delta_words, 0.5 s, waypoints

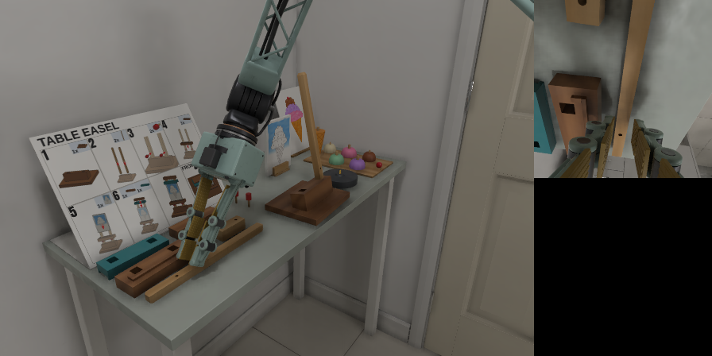R -157 435 659, -35 82 -45, 79 0 -62, 26. Camera 486, -1 39 92, 100 2 0

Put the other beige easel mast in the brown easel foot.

R left 3 down 18 near 2 tipaway 0
